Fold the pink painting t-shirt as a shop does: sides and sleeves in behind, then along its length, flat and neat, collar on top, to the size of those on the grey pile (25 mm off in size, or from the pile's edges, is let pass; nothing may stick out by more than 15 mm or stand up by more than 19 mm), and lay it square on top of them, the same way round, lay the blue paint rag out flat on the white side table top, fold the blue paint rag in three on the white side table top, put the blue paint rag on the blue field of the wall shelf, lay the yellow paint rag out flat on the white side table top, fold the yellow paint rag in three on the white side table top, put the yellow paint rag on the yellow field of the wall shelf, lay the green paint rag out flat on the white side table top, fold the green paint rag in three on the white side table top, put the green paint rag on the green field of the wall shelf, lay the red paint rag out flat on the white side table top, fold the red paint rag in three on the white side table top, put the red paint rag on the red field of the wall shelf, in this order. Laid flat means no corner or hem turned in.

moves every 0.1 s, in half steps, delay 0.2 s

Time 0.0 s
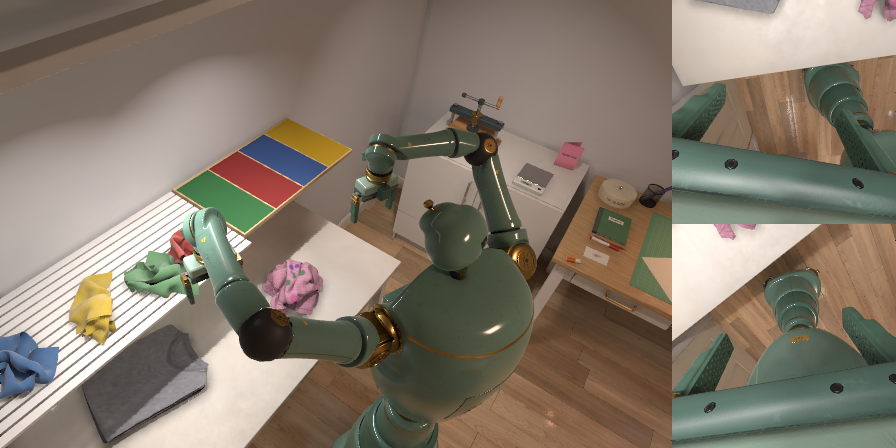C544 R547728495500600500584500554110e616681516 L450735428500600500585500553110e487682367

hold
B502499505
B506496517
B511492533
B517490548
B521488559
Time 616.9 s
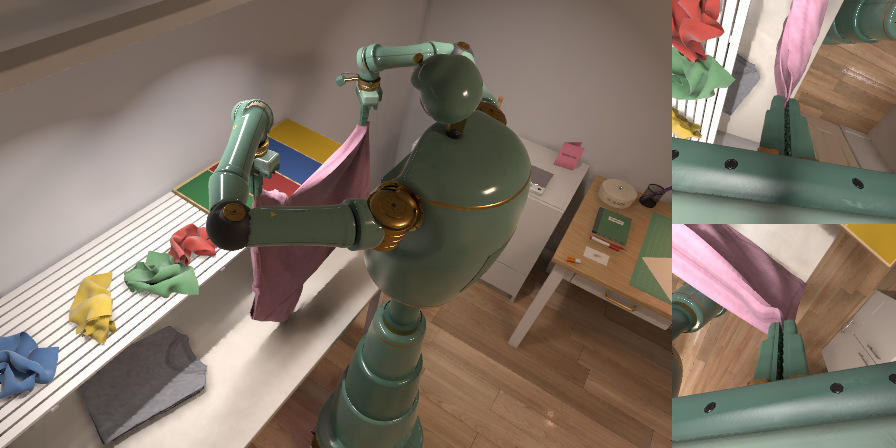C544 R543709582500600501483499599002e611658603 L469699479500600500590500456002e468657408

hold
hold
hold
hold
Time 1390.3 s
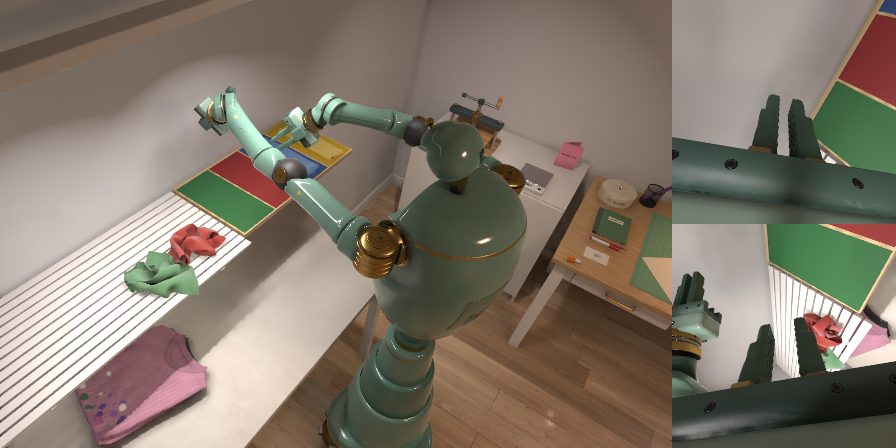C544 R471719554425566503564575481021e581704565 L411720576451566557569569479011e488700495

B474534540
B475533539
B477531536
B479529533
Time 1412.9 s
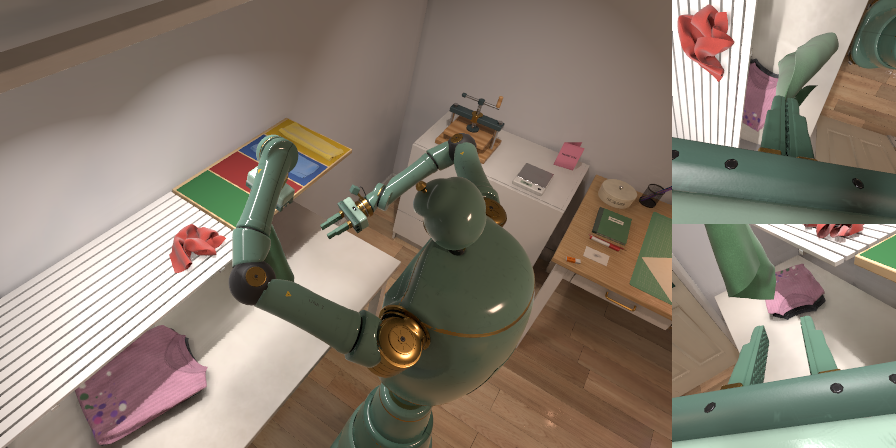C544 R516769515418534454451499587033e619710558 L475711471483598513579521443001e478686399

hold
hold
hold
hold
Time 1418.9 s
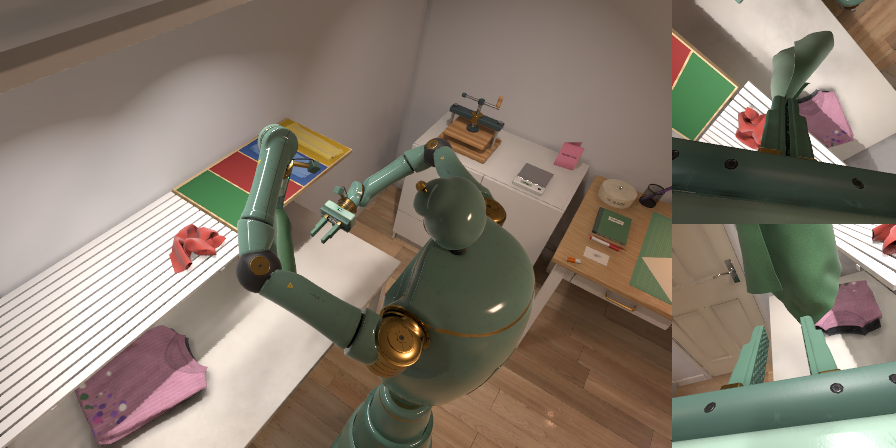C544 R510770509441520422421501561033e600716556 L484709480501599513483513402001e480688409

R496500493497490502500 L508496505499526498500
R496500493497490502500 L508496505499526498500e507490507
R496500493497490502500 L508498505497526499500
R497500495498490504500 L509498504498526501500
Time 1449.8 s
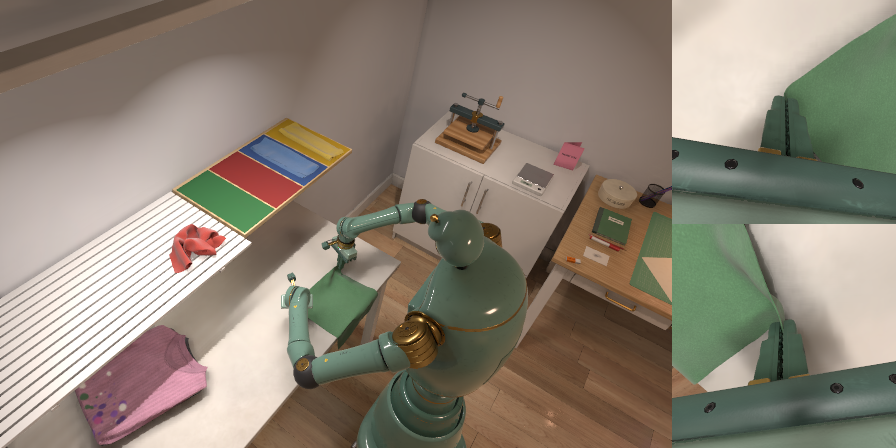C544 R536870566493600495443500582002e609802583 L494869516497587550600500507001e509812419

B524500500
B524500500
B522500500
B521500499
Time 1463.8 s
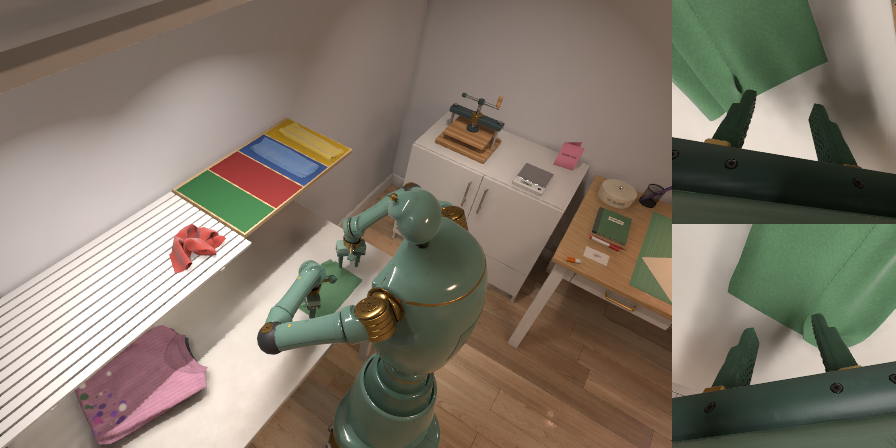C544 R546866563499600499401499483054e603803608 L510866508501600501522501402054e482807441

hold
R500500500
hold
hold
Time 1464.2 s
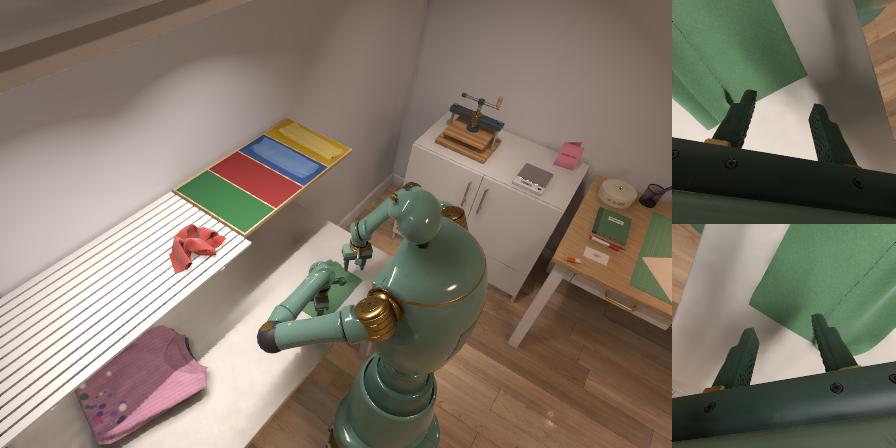C544 R550864559498600500402498481054e603803608 L515864506499600502518502402054e481806442

R497502502500506500503 L498500504500494500503
R489504505500514500495 L492502510500488500495
R481504507500522500500 L486506518500480500500
R476506510498528501497 L480508524500474500497
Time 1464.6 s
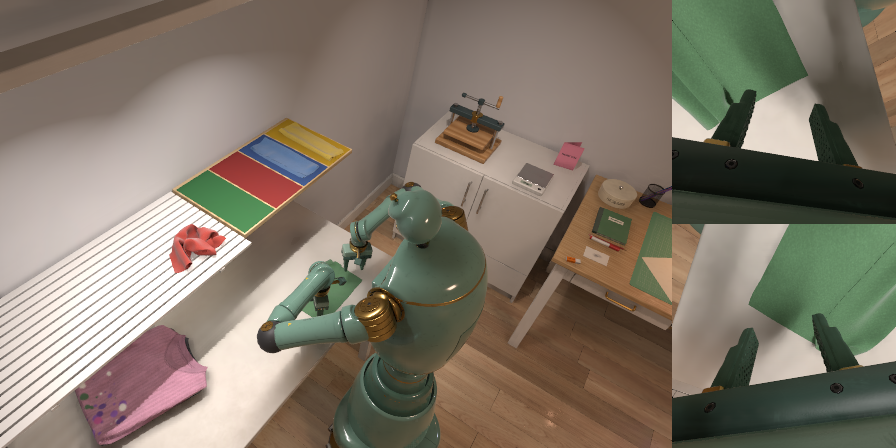C544 R549864559498600500402498482057e603803608 L515864507499600502520502402057e481806442

R475508513498532501500 L476508526500472500500
R477508512500534500496 L478508525500472500496
R477508512500534500500 L478506525500472500500
R478508514500532500497 L476506526500472500497
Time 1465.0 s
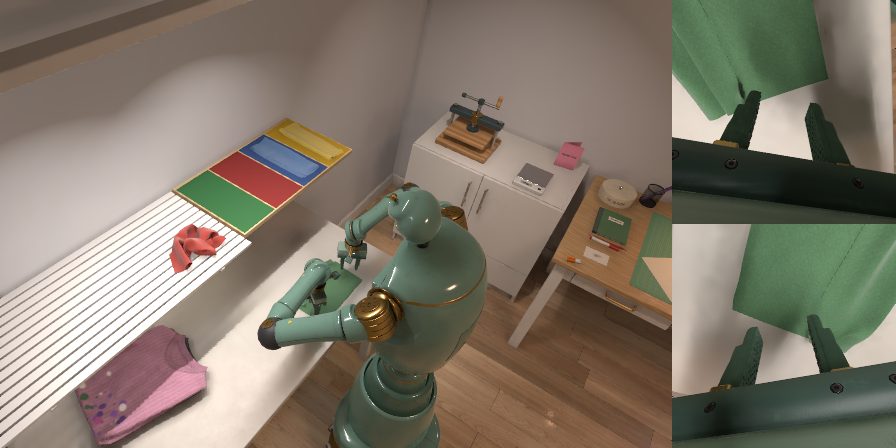C544 R544866562498600500400498506042e600803607 L510866512499600501539502408042e482807446

R477508512500532500500 L477506528500472500500
R476506510500532500496 L479506527500472500496
R475506513500532500500 L481508526500472500500
R473506514500532500497 L480510524500472500497
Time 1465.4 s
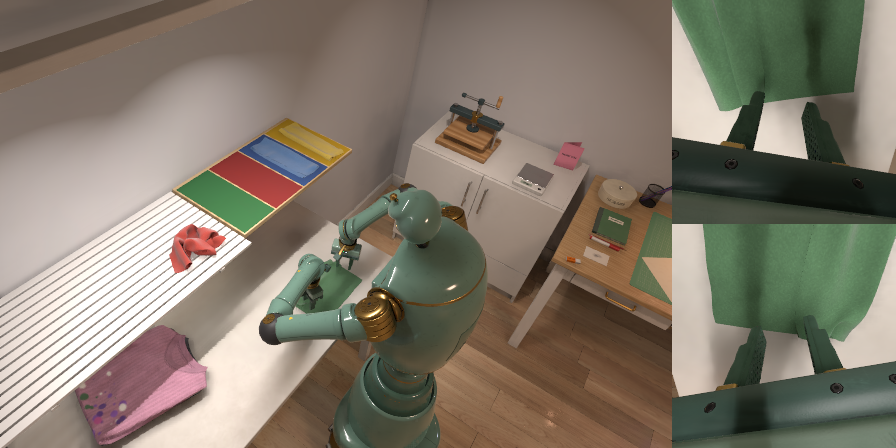C544 R540868564498600500404498527039e598804606 L506867517499600501556501417039e482807449

R475508513500534500500 L481510526500472500500
R479512511500532500500 L483512525500472500500
R483520511498526501500 L485520521501476502500
R486528508499520503500 L486528516501484502500
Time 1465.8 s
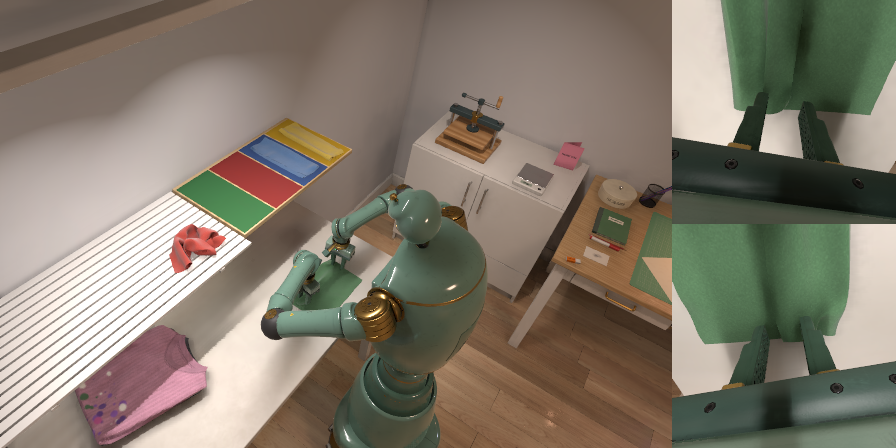C544 R534870567499600500414499551032e595804605 L502869523500600500572500431032e483807454

R492534505501510502500 L494532509502492499500
R496532500500504500508 L498530501502496499508
R496518500500500500500 L497518499
R493506504500500500510 L493504504501500502518
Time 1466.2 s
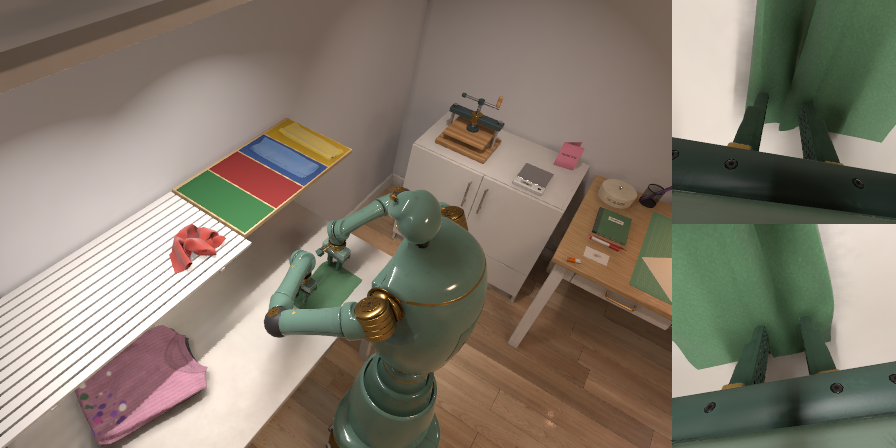C544 R531876569499600500422499563032e594807603 L499875527500600500581500441032e485810457

R493500507 L493500507
R493500507501500502510 L492500505500502500510
R491500508 L492500505
R491500508500498500510 L492500505500500500510
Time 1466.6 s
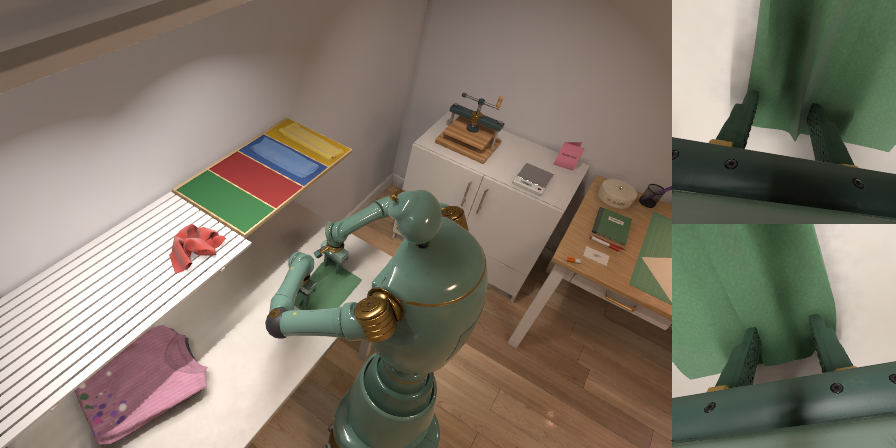C544 R530878570499600500423499564049e593808602 L498877528499600500581501442050e486811457

R491500508 L491500508
R493500507500500500510 L491500508501500502510
R493500507 L490498506
R491498508501500502510 L490498506500500500510
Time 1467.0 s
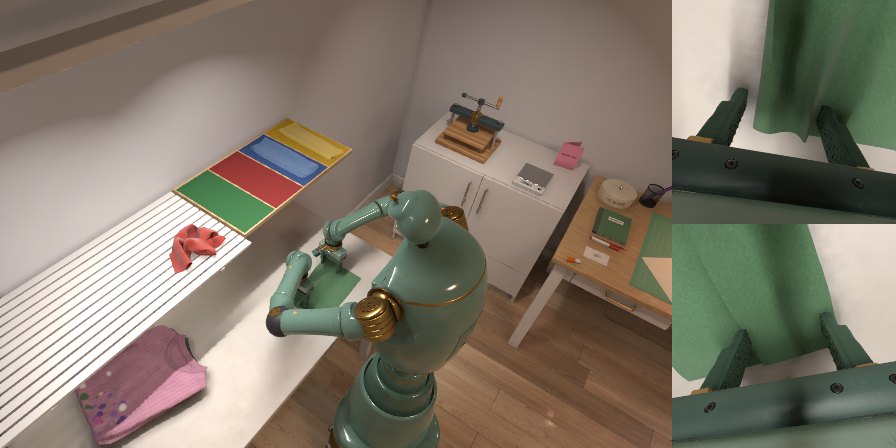C544 R528878572499600500422499563069e592808601 L496877529500600500581500441070e486811458

R490498506 L492500505500500500500
R492494505500500500500 L493494507
R496474505 L496474505
R501454502500500500460 L500454500501500502460
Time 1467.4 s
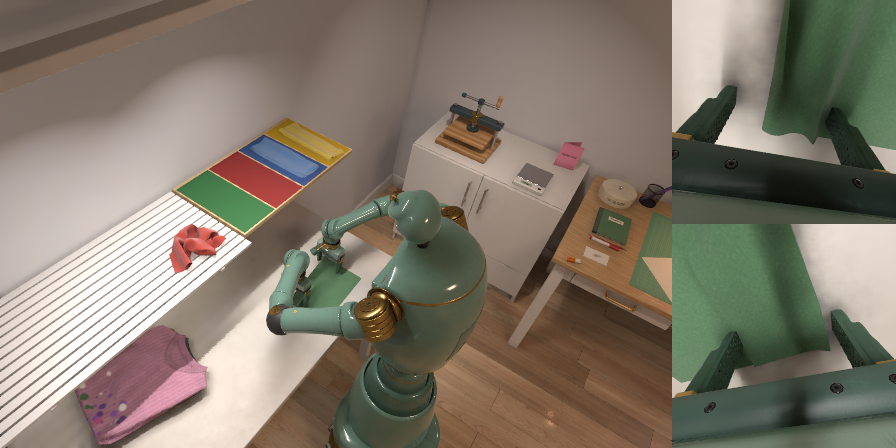C544 R525878573499600500422499563089e591808601 L493877530500600500581500441090e486810460

R512452493500500500460 L511450491500500500460
R524458482500500500469 L523456483500500500463
R529462479 L528462480
R528464480 L526466481
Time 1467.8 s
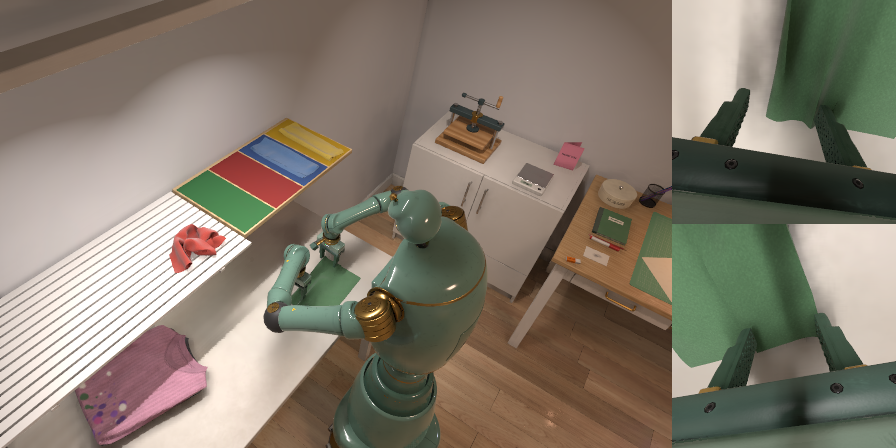C544 R527869573499600500422499563046e592803604 L494868530499600501581501441044e483805458

R516478488 L517480489
L505492497
hold
hold
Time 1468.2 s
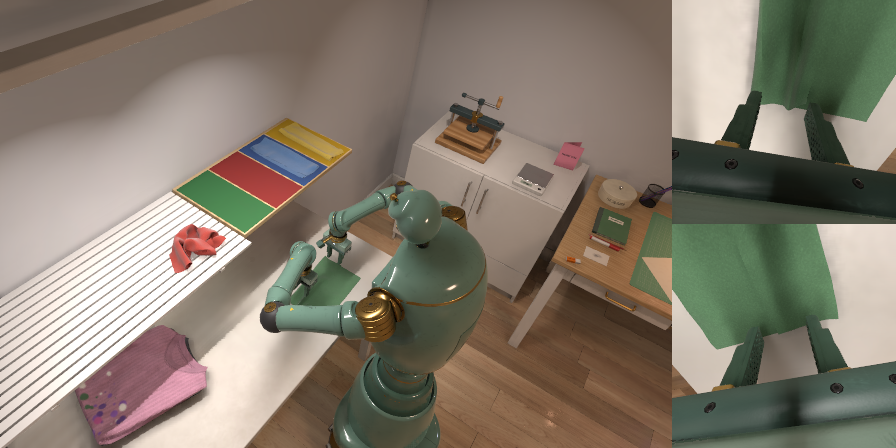C544 R531863569498600500422498563044e594800606 L499863527499600501581502441044e482803457

R502498499
hold
L501514494499500498483
L499540484
L496560479499498498481
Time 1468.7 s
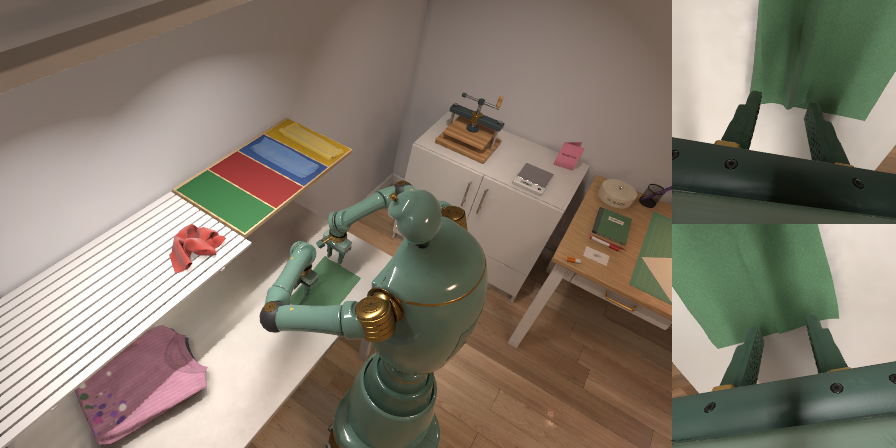C544 R531863569499600500422499563044e593800606 L499863527499600501581501441044e482803457

L498568482
L499554491
L497524499500502500500
L494504506500500500517
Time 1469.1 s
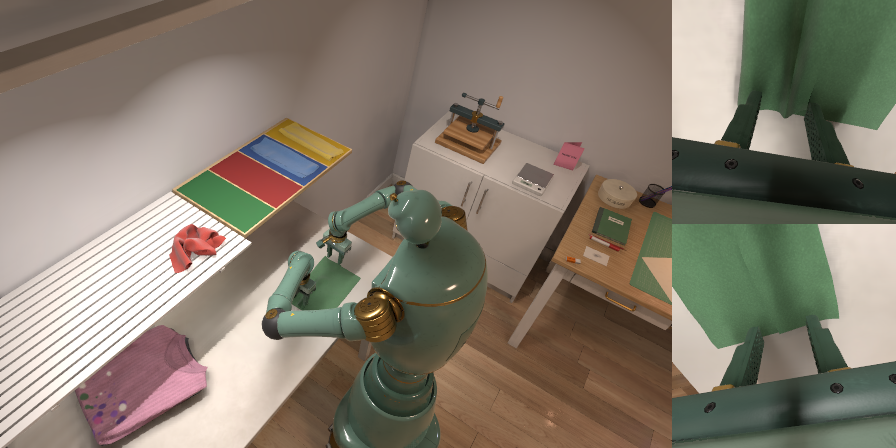C544 R531863569499600500422499563044e593800606 L498876523501600499581499442039e485810453

L493500507500500500500
L493500507500500500524
L492498505
L492500505500500500509
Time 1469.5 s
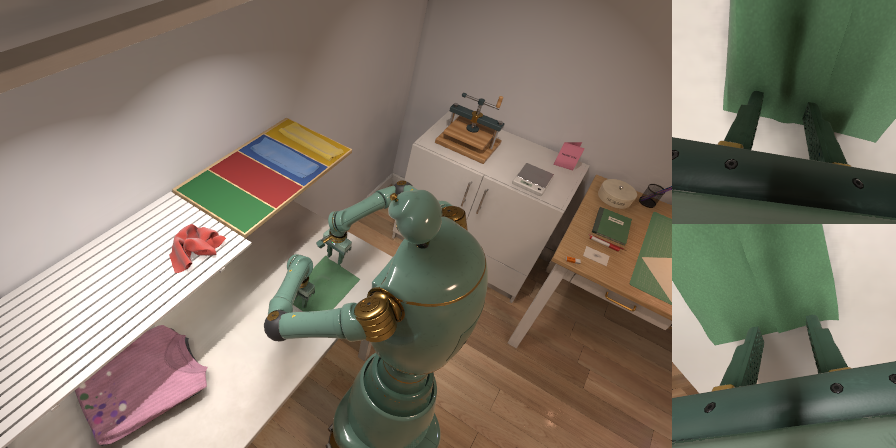C544 R531863569499600500422499563044e593800606 L497877524501600499581499442042e485811454

L493500504
L493500504500500500508
L493500504
L494500506500500500509
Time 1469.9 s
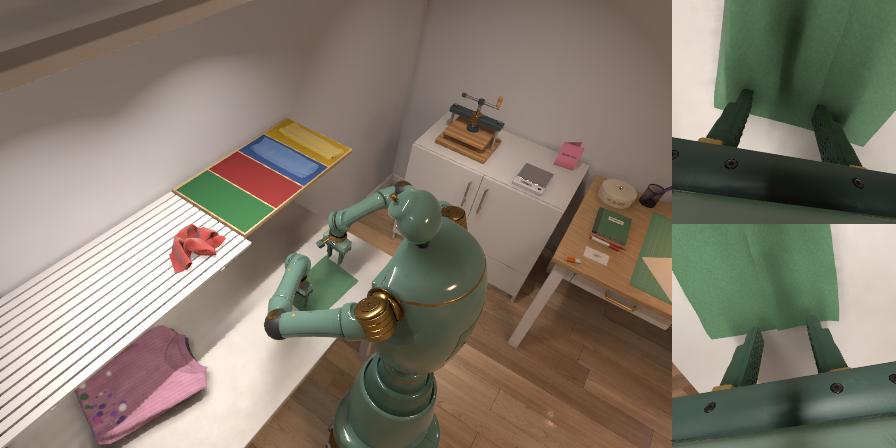C544 R531863569499600500422499563044e593800606 L495877525501600499581499442060e485810455

L494500506
R503500498500498500500 L493500504500500500508
R508498497500492500500 L492500505
R516498495500482500505 L493488504
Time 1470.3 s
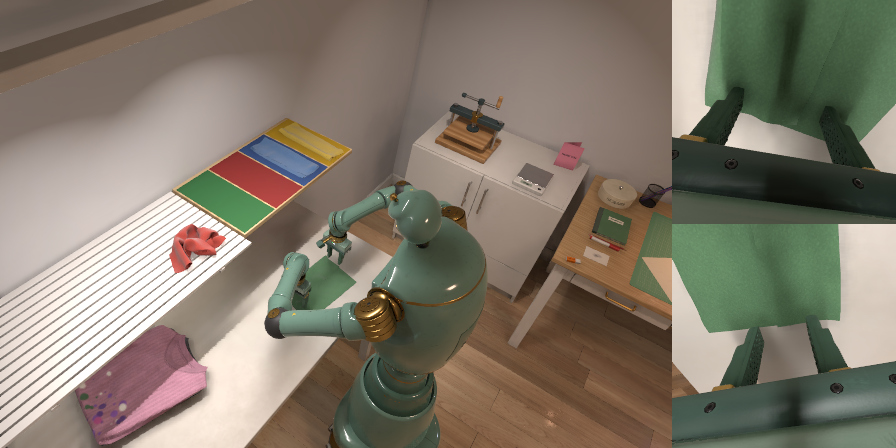C544 R531863569499600500422499563044e594800606 L494877527501600499581499441085e485810456

R522498491500474500500 L498464501
R529500489501470502500 L509456492500508500469
R531500485501468502500 L526470481500522500500
R531500485502468499500 L536482475500530500500
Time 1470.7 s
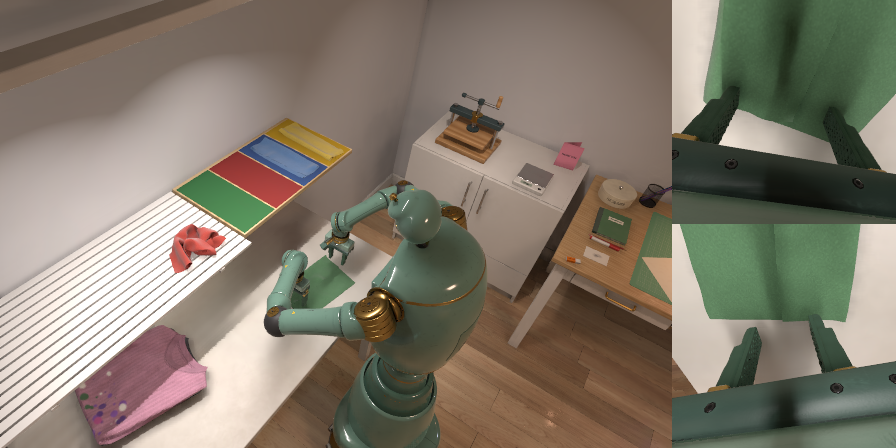C544 R534863568499600500415499553049e595800606 L493874527501600499581499442085e484808457

R529500486502468499500 L537488472502534499500
R529500486500468500505 L536488471503534501500
R531500485500468500500 L538490470501534502500
R531500485500468500500 L539490471500534500500
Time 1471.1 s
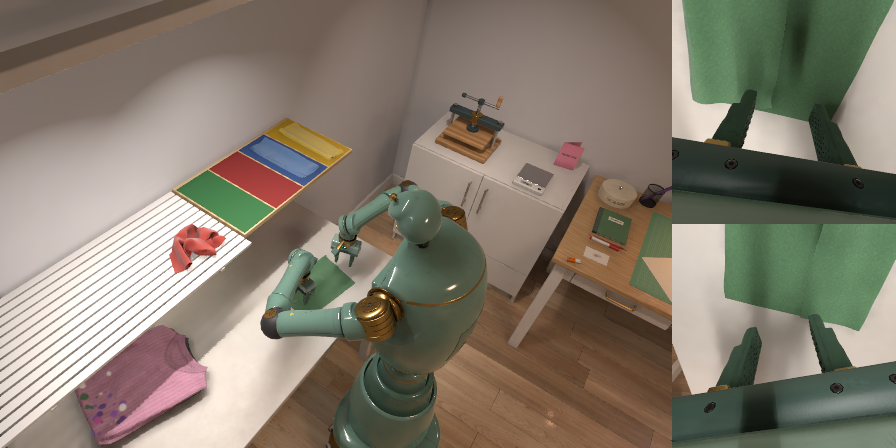C544 R541863565498600501405498530049e599801608 L499869523500600500567500426054e483806453

R529502486500468500500 L537488472500532500500
R530502488500468500500 L536488471500532500500
R532500487500466500500 L538488470500534500500
R529500489500472500500 L540486470500534500500e500506486
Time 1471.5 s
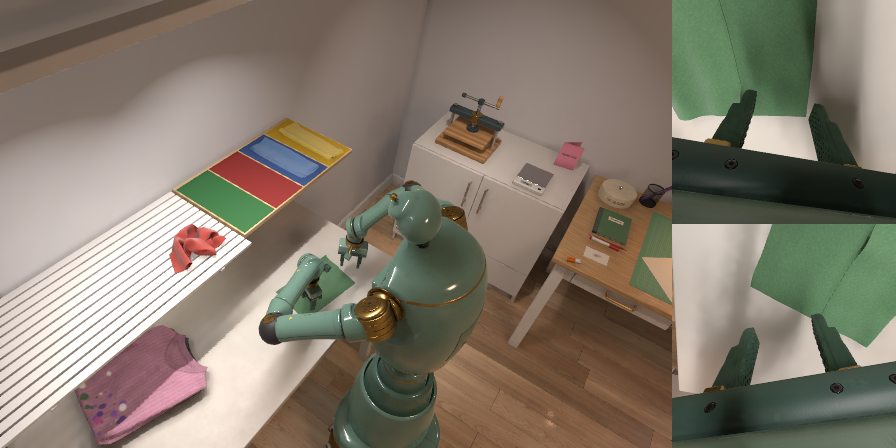C544 R547864562498600500400498506054e603802608 L507866516500600501547501412054e482806448

R522500491500480500500 L539486471500534500500
R512500493500488500500 L528490478500526500500
R505500497 L514494489
hold
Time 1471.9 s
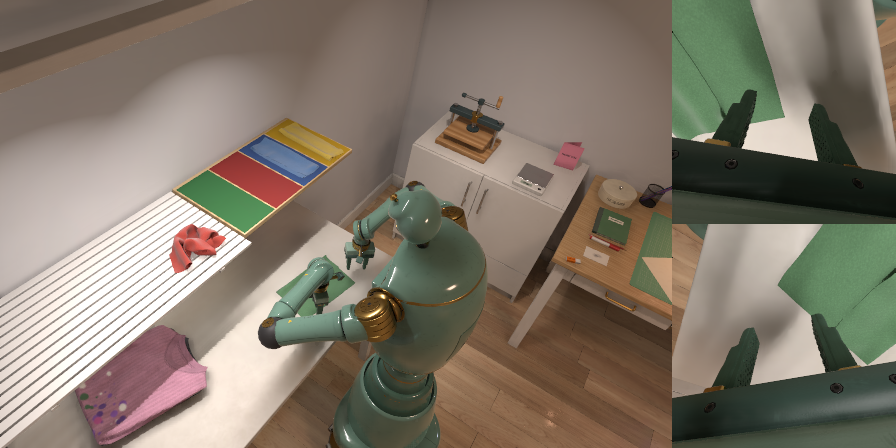C544 R553864560497600500401497485054e607802609 L515864510500600502522502403054e482807445

hold
L500500500500500500500
R498502497500502500500 L494504499500504500500
R495508492502506499500 L484510501500508500500
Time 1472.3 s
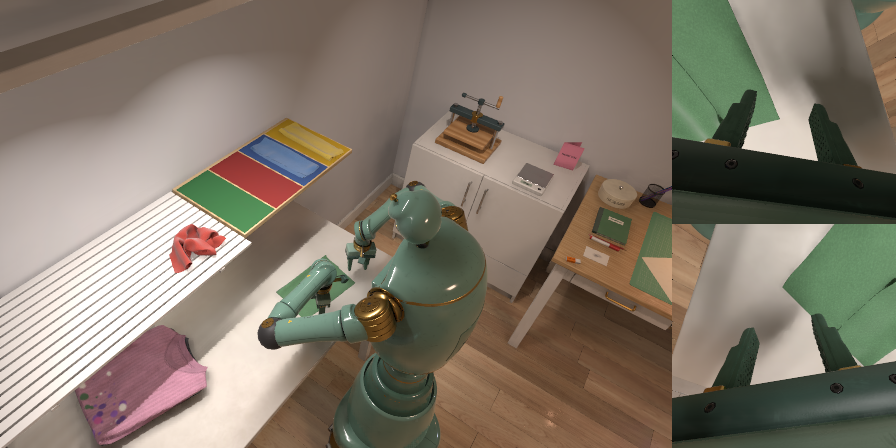C544 R553864560497600500401497483054e607802609 L517863509500600502517502401054e482807445

R489518483502512499500 L469520503500514500500
R485528476500520500500 L452532506500520500500
R485538476500522500500 L450540507500522500500
R487544480500518500500 L458548505500518500500
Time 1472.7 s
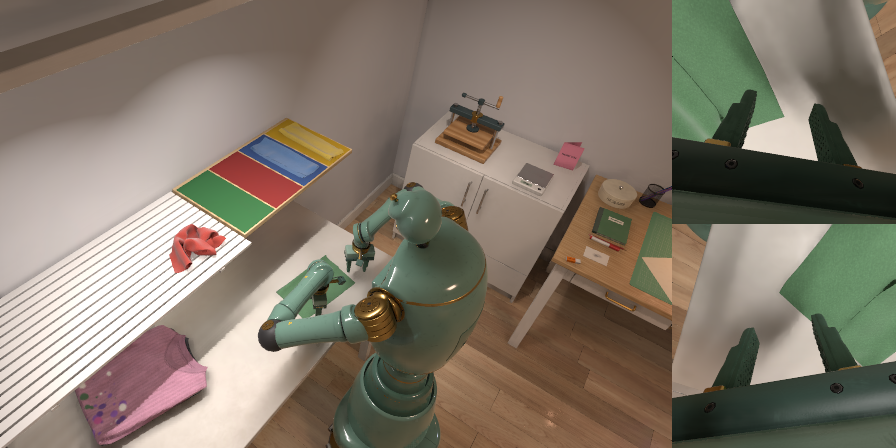C544 R552867557498600500401498490054e603805607 L512867509500600502509502400054e482808442

R492544486500510500500 L472546504501510502500
R497538495 L488536500501504502500
R501526497 L497524499
R502510499 L500510500
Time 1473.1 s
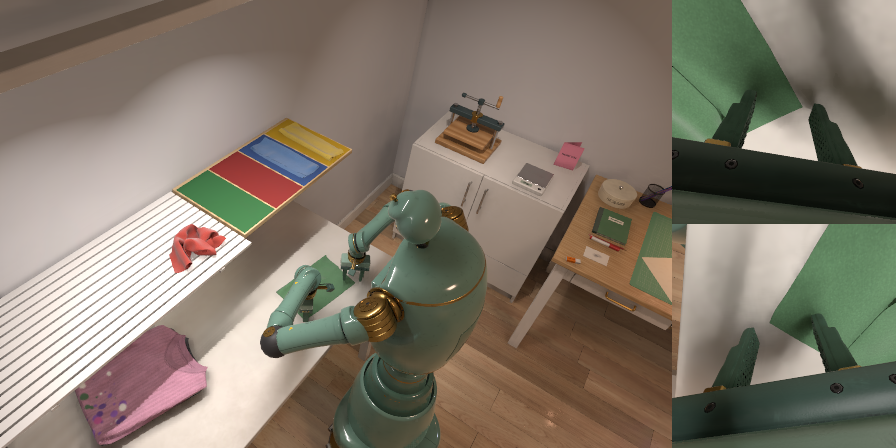C544 R549875554499600501400499501054e601810604 L504875510500600501498501400054e484812441

hold
hold
R498504501498502501494 L503504501500500500494
R496504500498502501487 L504506502500500500487
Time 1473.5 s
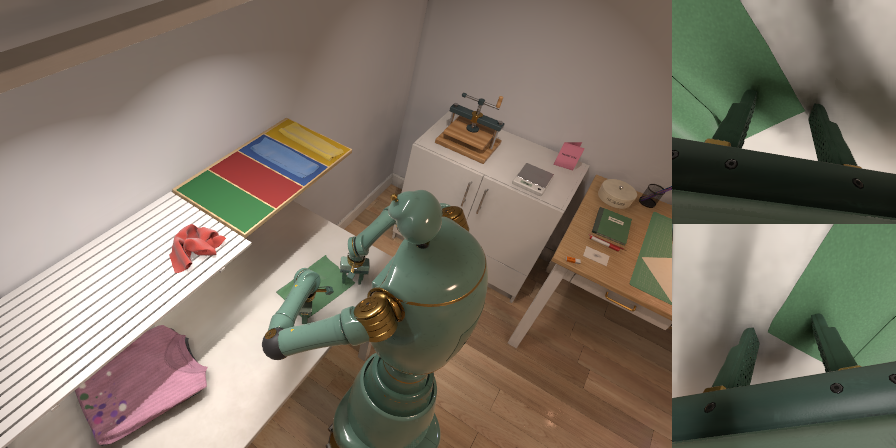C544 R549879554498600501400498501054e601812603 L504878511500600502497502400054e485813440

R496504500e502510496 L505506504
R493504500500500500492 L503506505499500498492
R491504501 L503506508
R494504501499500498494 L501506506498498501494
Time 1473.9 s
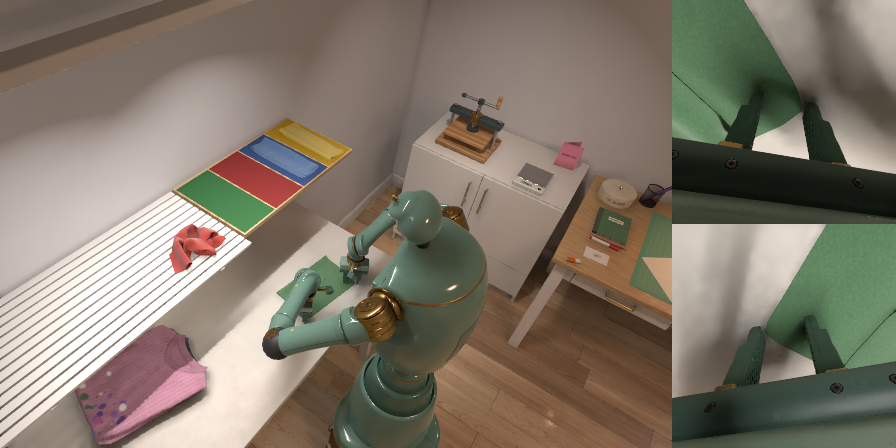C544 R548879554497600500400497502041e602813603 L504878511500600502497502400041e485813441

R493504500 L501504506
R493504500500500500494 L500504504499500498494
R491504501 L501504506
R494504501500500500493 L501504506498500501493
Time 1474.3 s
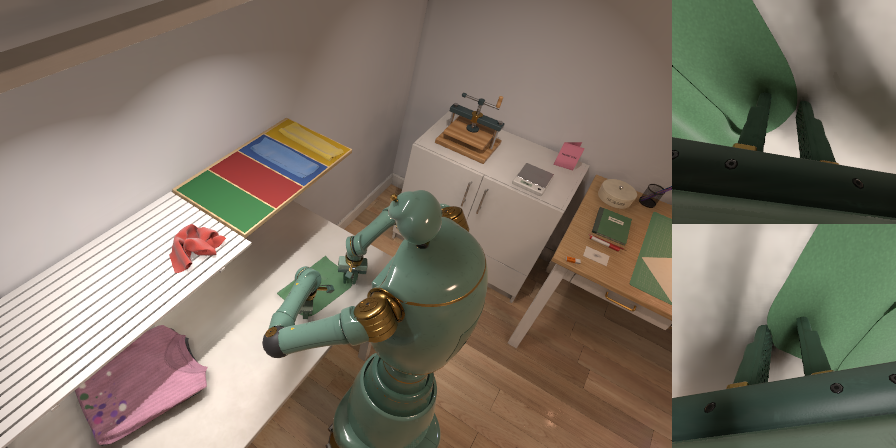C544 R547879553497600499400497502027e601813602 L504878513500600502498502400027e485814442

R492504503 L501504506
R494504501501500497495 L501506506500500500494
R492504503 L500506507
R494504501500500500495 L499504506500500500495
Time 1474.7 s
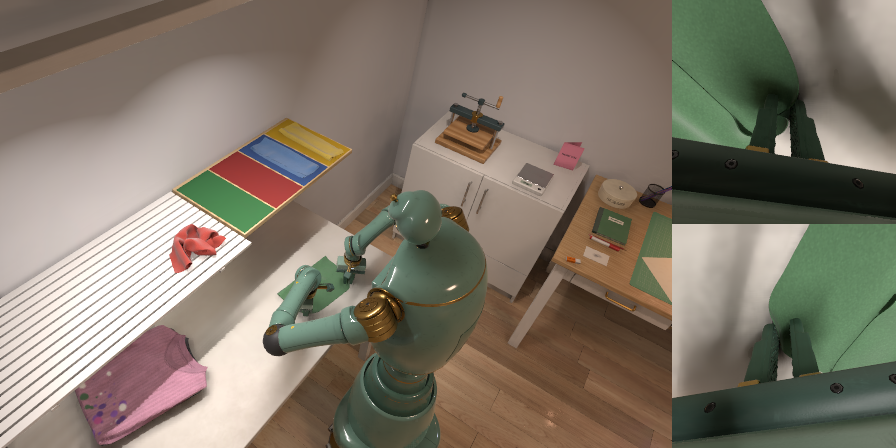C544 R545879553497600499400497502013e600813602 L505878514500600502497502400014e485814444

hold
R500500500 L500502500
R500490500 L500492500
R500480500 L500484500
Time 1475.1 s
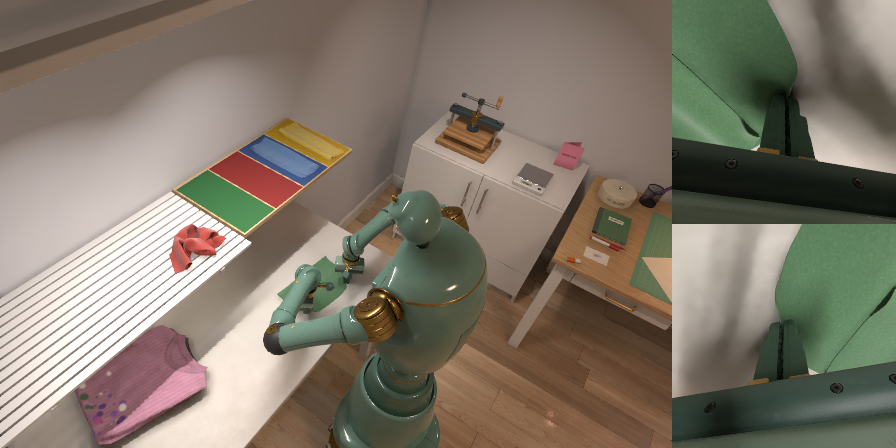C544 R544879553497600499400497502002e599813601 L505878515500600503497503400002e485814445

R500484500 L500486500
hold
R500498500
hold
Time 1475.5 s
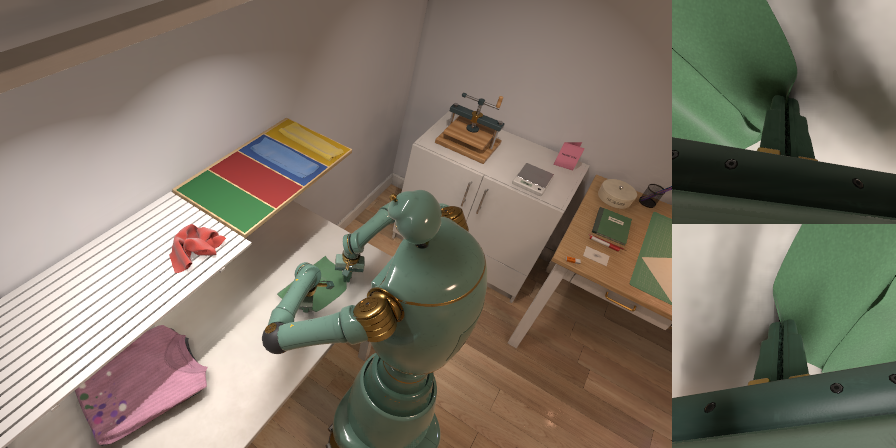C544 R544876554497600500400497502002e598812602 L504876515500600503497503400002e485813445

hold
hold
R498492504500514500500 L498490504500486500500
R493484507500528500500 L494482506500472500500
R490480511500532500500 L493478507499468498500
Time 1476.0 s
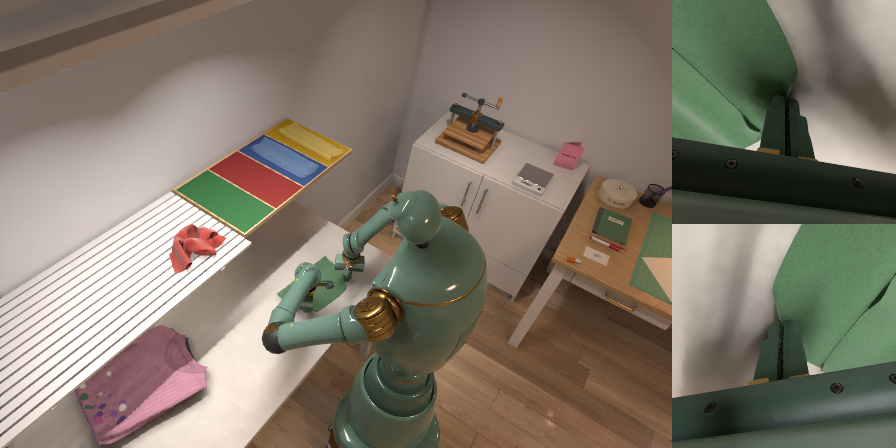C544 R544876554497600500400497503002e598812602 L504875515500600502498502400002e485813445

R489480512500532500500 L491480508499468498500
R487482513500532500500 L490482511498468501500
R488486515500532500500 L489482512498468501500
R486486516500532500500 L489484512500468500500
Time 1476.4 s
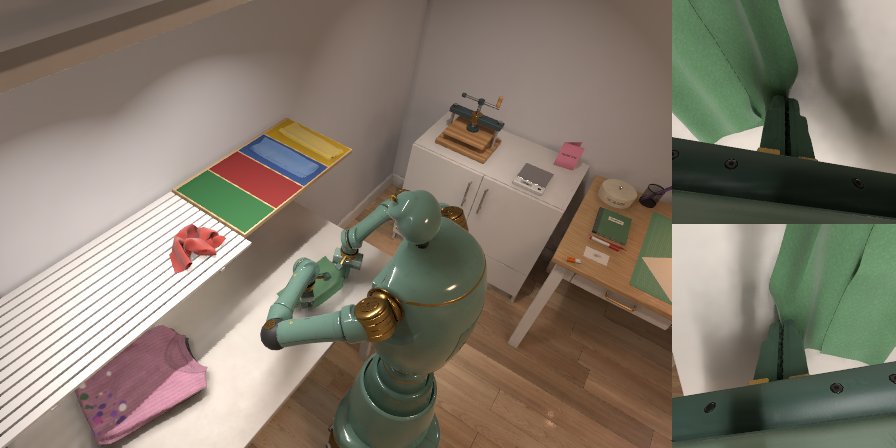C544 R541871556497600500404497527002e597809603 L502871517500600502523502403002e483810446

R484488517500532500500 L487484513500468500500
R483490518502532499500 L485486514500468500500
R483490518502532499500 L484490517500468500500
R483492518500530500500 L484492517501468502500
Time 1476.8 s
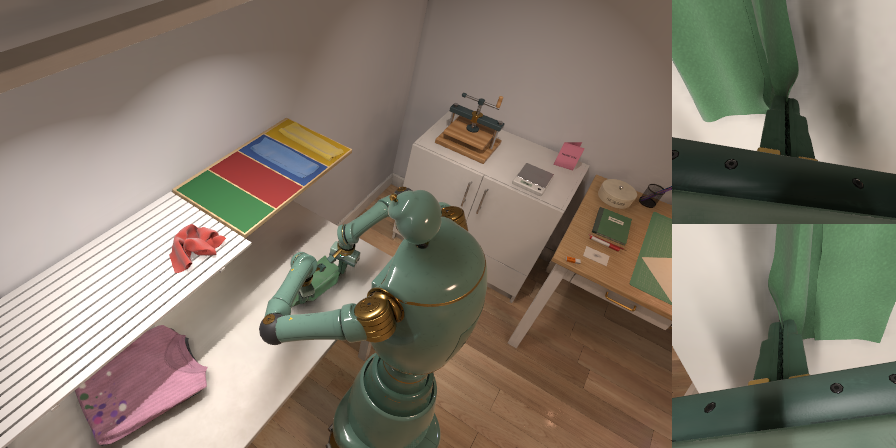C544 R538869560498600501413498550002e596806604 L500868520499600501546501411002e482807449

R481496519500532500500 L484494517501468502500
R480498522500532500500 L486498516500468500500
R482500521500532500500 L484500517500468500500
R484502519500532500500 L483502515500468500500
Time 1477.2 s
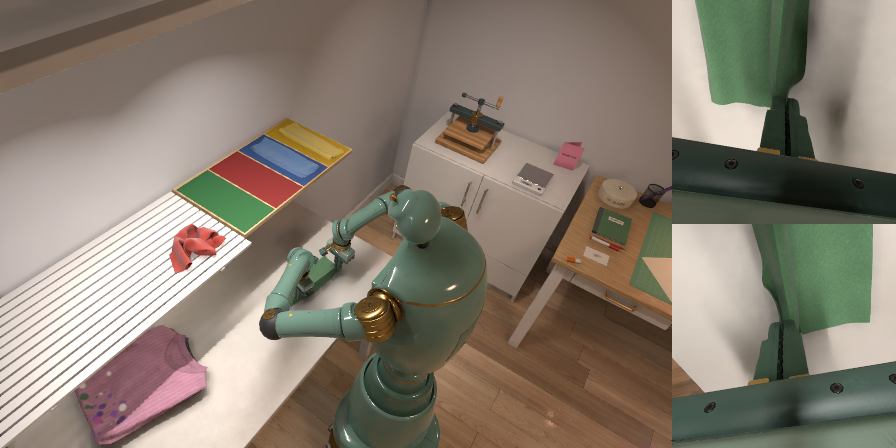C544 R534868564498600502428498569002e594804604 L496866524499600501566502425002e482806452

R483504518500532500500 L485504514500468500500
R484508517501532502500 L487506513500468500500
R484510517501532502500 L486510511499468503500
R486512516500532500500 L486512511499468503500
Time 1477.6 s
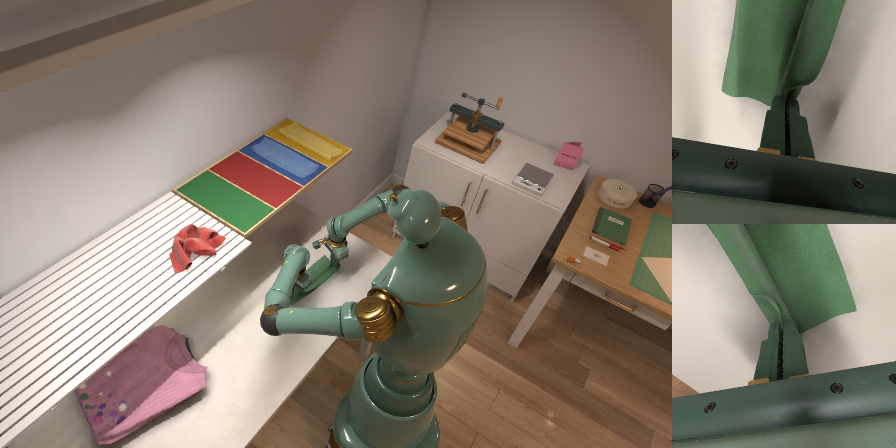C544 R530868568499600502446498584002e592804604 L493867527499600501582501443002e482805455

R486514516500532500500 L489512512500468500500
R488516515500532500500 L490514511500468500500
R491516512502530499500 L491516508500468500500
R492518510502532499500 L493516507500468500500
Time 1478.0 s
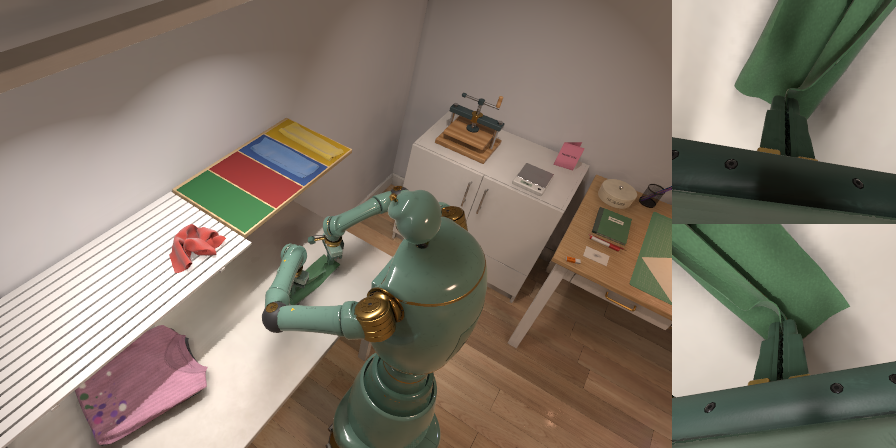C544 R527872571499600502469498595002e591805603 L490870530498600500593502465002e483805458

R492518510501530502500 L492516505501472502500
R496510505501518502500 L495510503501484502500
R501502502 L500502500500494500500
L502498499
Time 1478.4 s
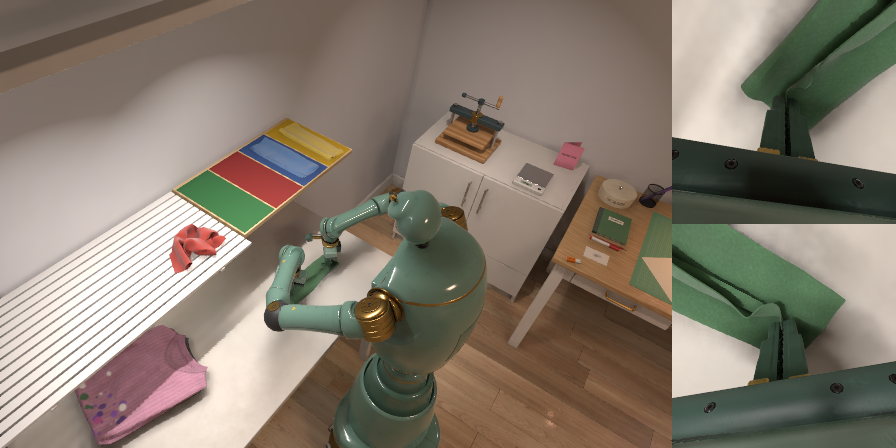C544 R525875573500600502490498600002e590806601 L488874531498600500599502486002e485807460

hold
hold
R499498510500500500514 L489502502500500500514
R497498521500500500520 L478506502498500501520
R496500531 L472506504
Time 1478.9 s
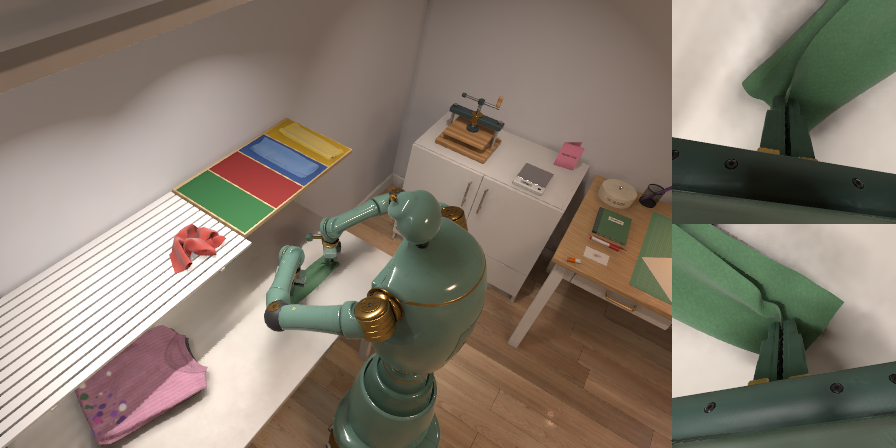C544 R525875573500600503491497600002e590806601 L488874532498600500599502487002e485807461

R497502533 L470504505
R498500534 L466500507
R498494534500500500511 L464494506503500501511
R500474526 L474474504
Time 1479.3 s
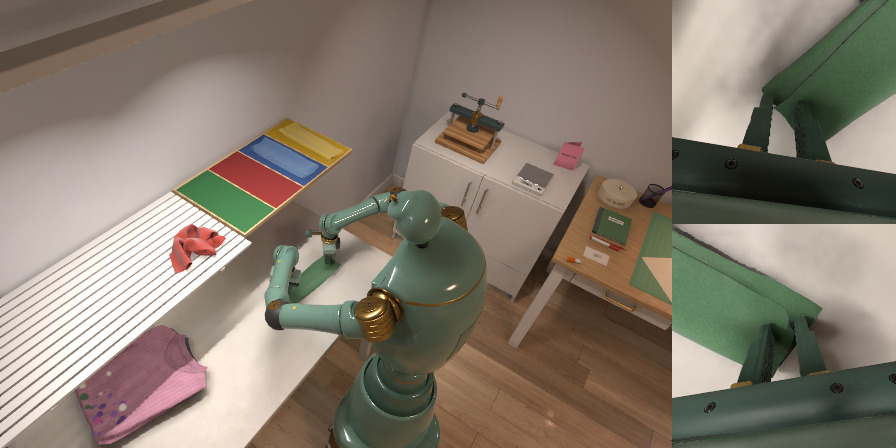C544 R524876580500600502491498600022e591806602 L482875532498600499599502487022e485807462

R500456512500502500516 L490456499500498500517
R504462502501512502500 L501464494500486500500
R508480497501524502500 L506482491501474502500
R508488497499530503500 L509490492503468501500
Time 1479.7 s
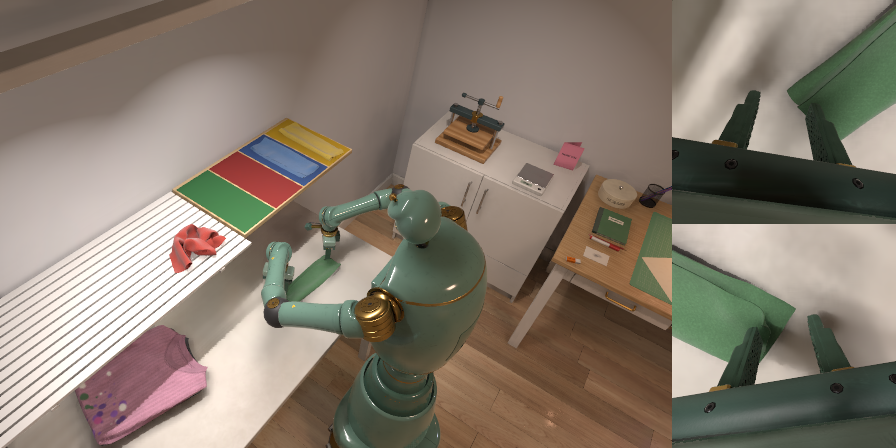C544 R524871585500600502492498600049e592803604 L477870533498600500599502487050e484804462

R508488497499530503500 L508490490503466501500
R508490497499530503500 L508490490503468501500
R508490497499528503500 L508490490502470499500
R508488497499528503500 L507490489502468499500
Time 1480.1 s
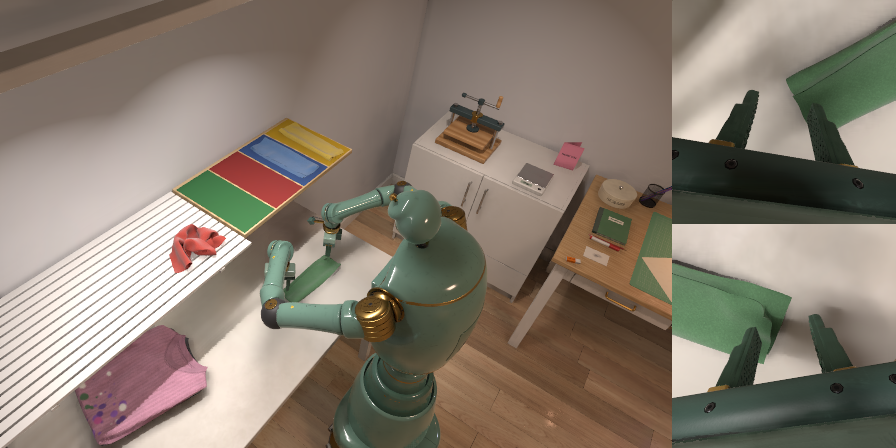C544 R526867585498600503515498599049e594800606 L479867531497600501599503513050e482802459

R510488496499530503500 L508490490503468501500
R510488496499530503500 L508490490503468501500
R511490498499528503500 L508490490503468501500
R509490499499528503500 L508492490503468501500
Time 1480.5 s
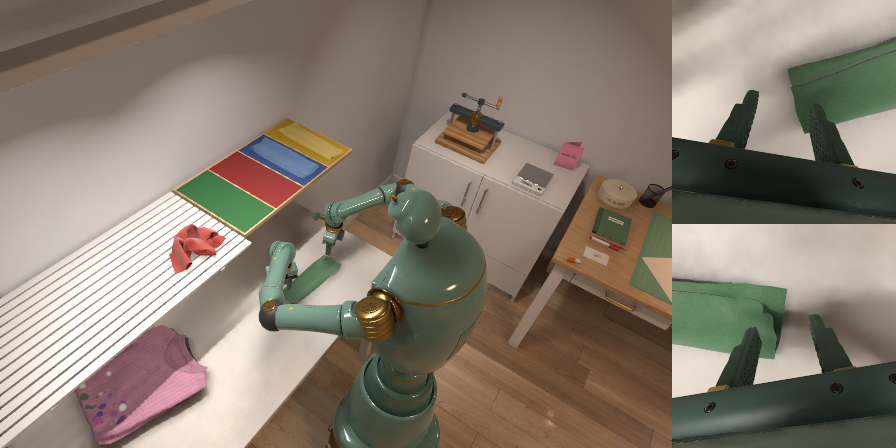C544 R527865584496600503537499593049e596798608 L480865529497600503593502537050e481801456

R508488497499530503500 L508492490502468499500
R510488496501530502500 L505490490502468499500
R508488497501526502500 L505488490503468501500
R506492499498516501500 L507488489503470501500
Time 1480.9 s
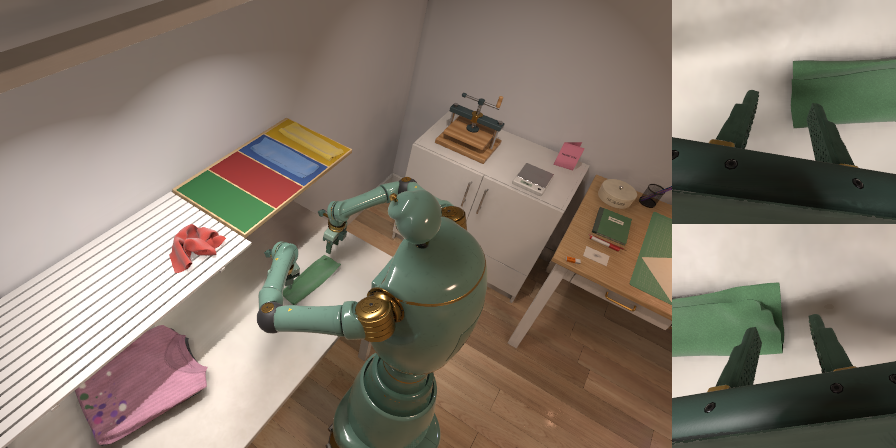C544 R529863584495600503555500584049e598797608 L482863527496600503583502556050e480800454

L508492490503472501500
R502500499500500500500 L506496494502482499500
R499500498
hold
